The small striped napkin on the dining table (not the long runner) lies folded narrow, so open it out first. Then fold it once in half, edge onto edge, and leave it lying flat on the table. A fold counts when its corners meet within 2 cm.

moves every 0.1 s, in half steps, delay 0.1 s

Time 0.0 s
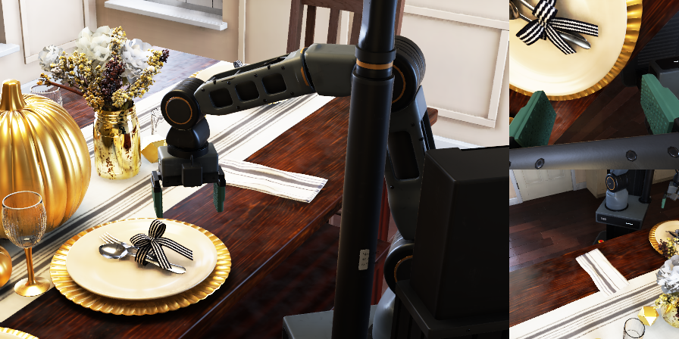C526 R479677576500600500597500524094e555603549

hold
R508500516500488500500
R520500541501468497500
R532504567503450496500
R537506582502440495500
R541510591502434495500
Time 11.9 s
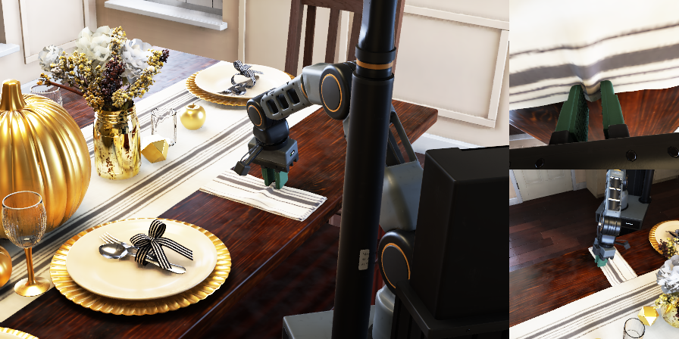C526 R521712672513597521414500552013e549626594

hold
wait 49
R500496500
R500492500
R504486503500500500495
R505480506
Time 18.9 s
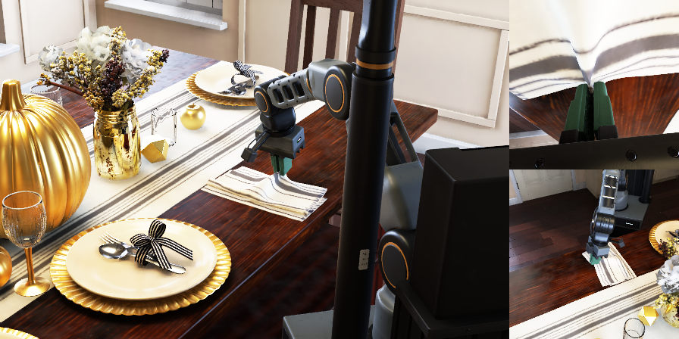C526 R525707678513597521414500552005e551627596

R521480534510498497500
R531478552515498495500
R539480563519498493500
R542488569518498491500
R542494569518498491500
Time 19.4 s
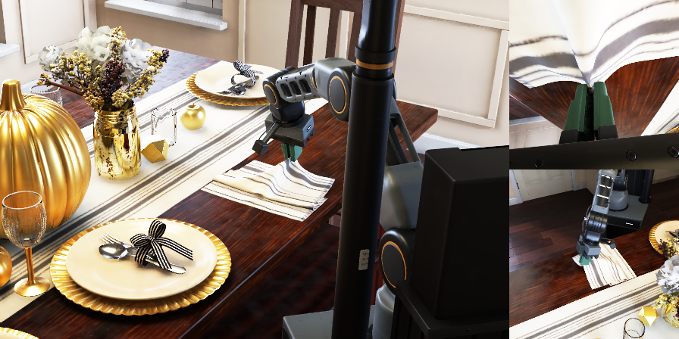C526 R532702690516593532414498550005e552629599

R544498572520498490500
R544498572521498492500
R543500570521498492500
R540502570519496493500
R534514566514498493500
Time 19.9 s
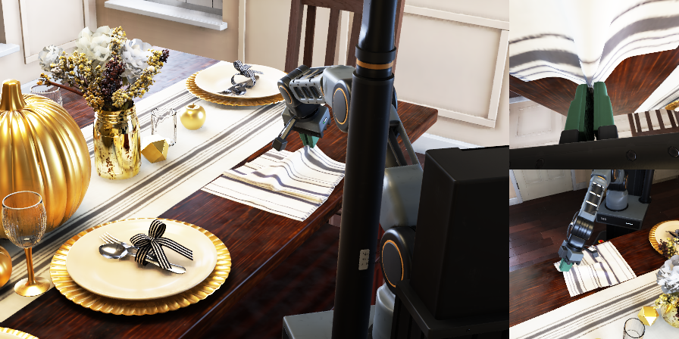C526 R543702709523585548412496548005e555637606

R528524558509500496500
R522530547507500497500
R518528538505498497500
R512526530
R509522524504500500500
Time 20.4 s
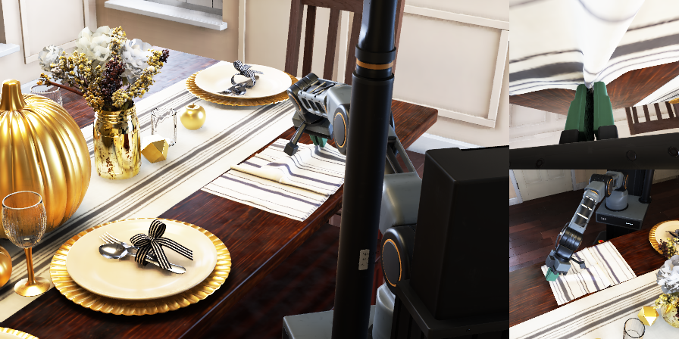C526 R550708723525581554412496547005e557652614

R504512513
hold
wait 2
R500500500500500500523
hold
hold
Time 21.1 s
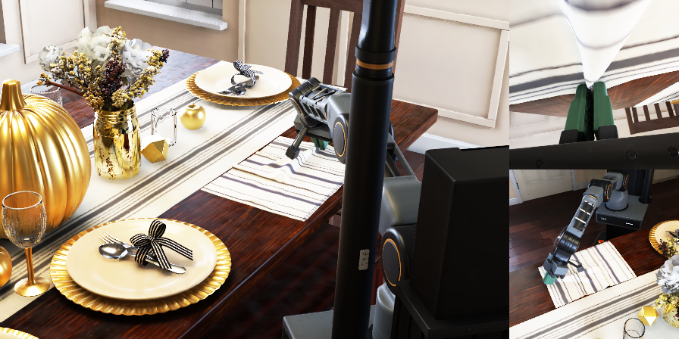C526 R551710725525580555412495547005e557658616

hold
hold
hold
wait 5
R500494500
R500486500
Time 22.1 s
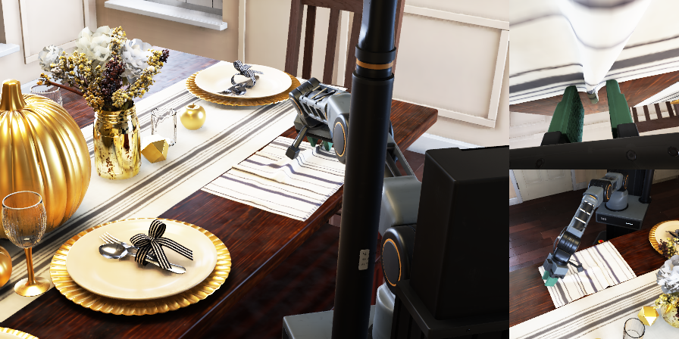C526 R551710725525580555412495547028e557658616

R500478500
R500478500
R500486500
hold
R500500500
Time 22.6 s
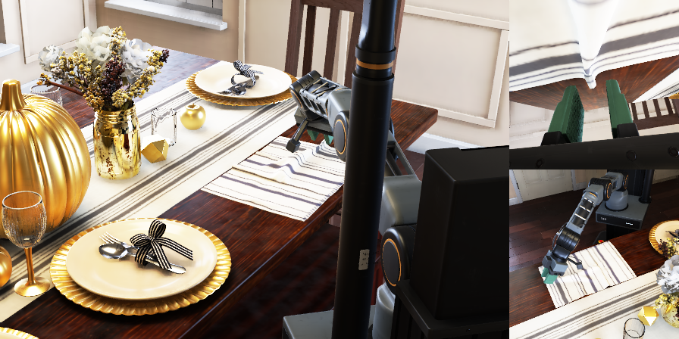C526 R551706725525580555412495547028e558657615

hold
R500500500498502501506
R503498492500516509500
R506498484501534520500
R510494480502548528500
R512494483501554530500
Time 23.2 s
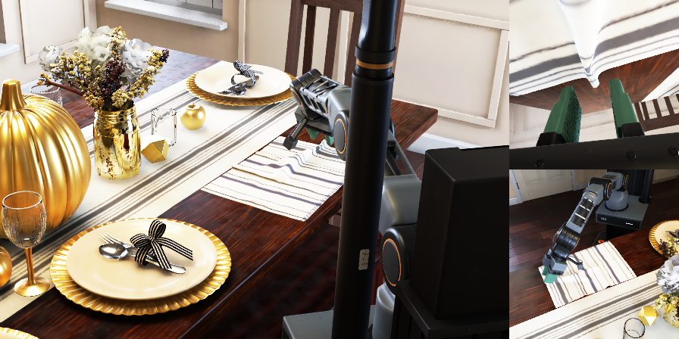C526 R551705723526581552419489557034e558656615

R514494482500558533500
R515494480501560535500
R518494478501562535500
R519494480501562535500
R521496483499560536500
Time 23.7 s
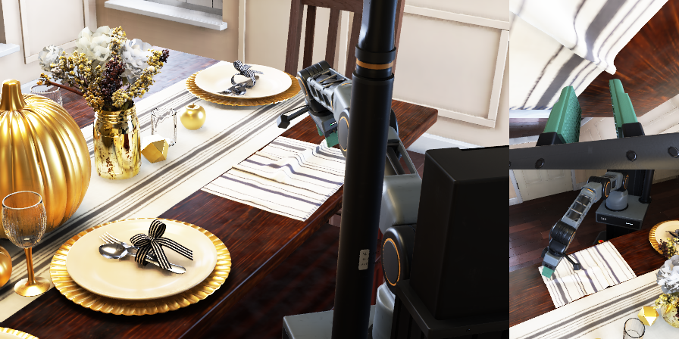C526 R555704718524589539467469589034e560655616

R522494485499560536500
R523494489501560535500
R523496491501560535500
R526500494501560535500
R525502497501560535500
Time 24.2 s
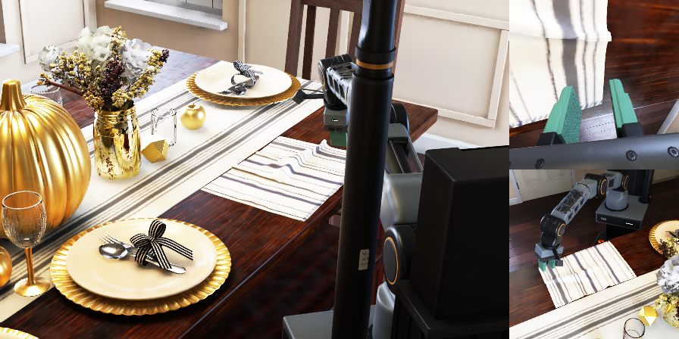C526 R561702715513595530530468590034e565653616

R527508500500560533500
R529512506500560533500
R531516509500558533500
R530516508501552530500
R526516508502546528500
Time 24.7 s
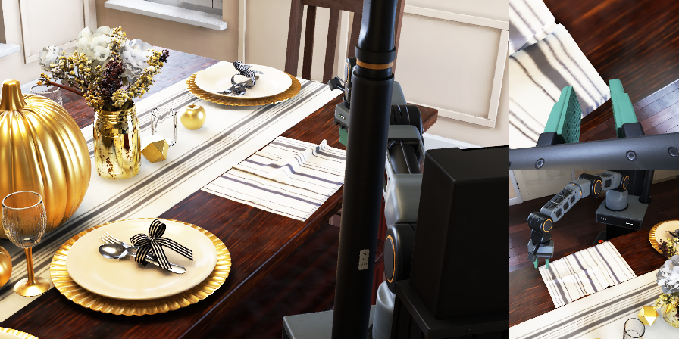C526 R569705715499596527581485557034e572655617

R523514507502540523500
R520512508501532520500
R517510512500524513500
R509506509501514506500
hold
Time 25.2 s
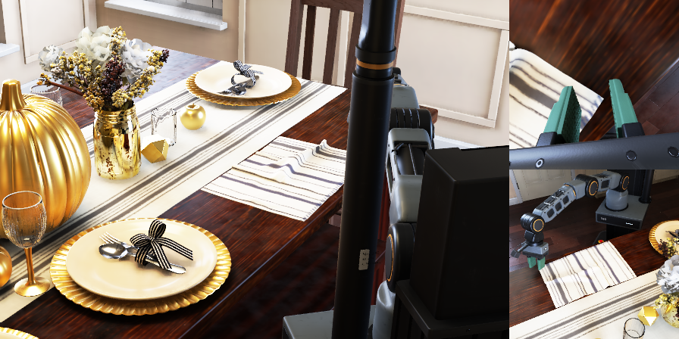C526 R574708717489595530596503526034e577657618

R500498500501500502500
hold
hold
R496504497
R495510494
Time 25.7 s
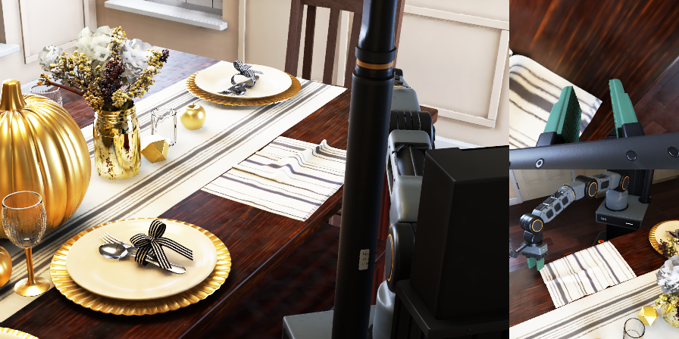C526 R575709718488594531597504524034e577658618

R495514494
R498512496
R499508498
R500504500
R500504500
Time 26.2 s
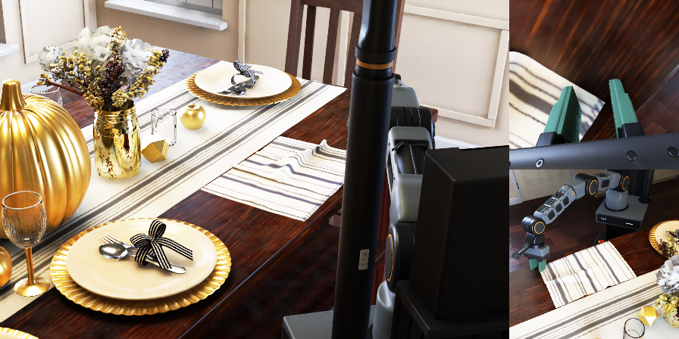C526 R574711717488594531597504524034e577655617

hold
hold
R500504500
R500506500
hold
hold
R500506500500500500466
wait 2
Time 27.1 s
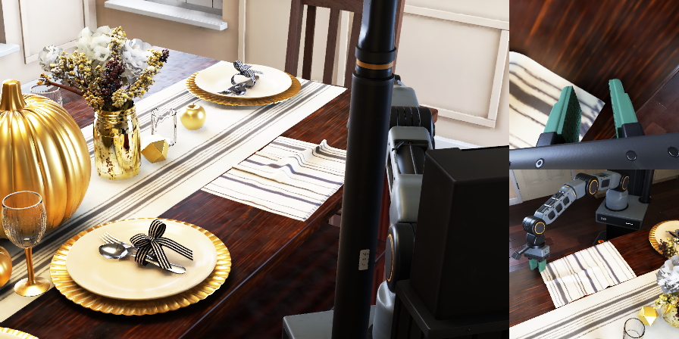C526 R574712717489594531597503524034e577655617

hold
R497506499498500501500
hold
R501506502
R503506501
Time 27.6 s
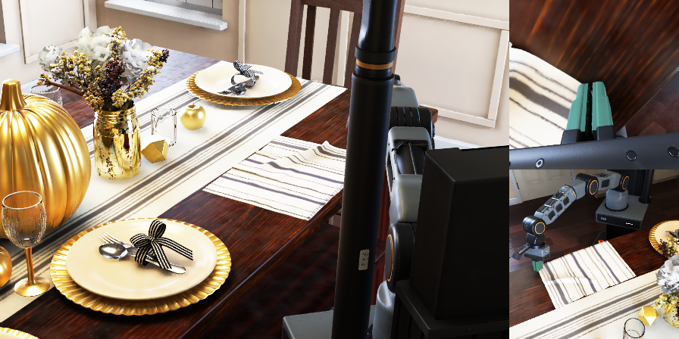C526 R574712717489594531597504524002e577655617

hold
hold
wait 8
R501502502
R501494502
R499484498
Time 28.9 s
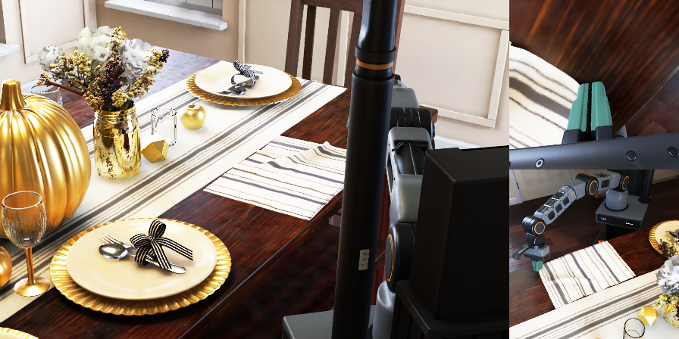C526 R574712717489594531597504524001e577656617

R497472493
R496474491
R497488495
hold
hold
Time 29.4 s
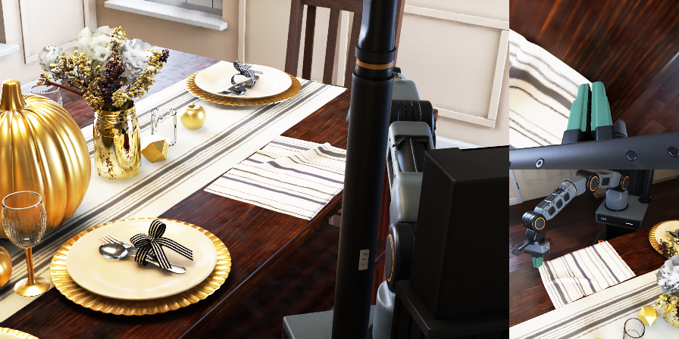C526 R573707715489594531597504524001e577651616

hold
R489474487501490497500
R477448471503478492500
R468428456504470489500
R462430445503462488500
R457434434504456485500
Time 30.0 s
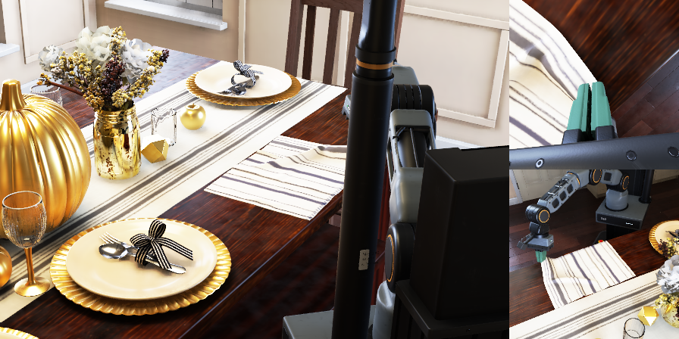C526 R569698710489594531593499537001e575640611

R453440425503452483500
R452450419503452483500
R450462415503452483500
R451478412503450483500
R453492412503450483500
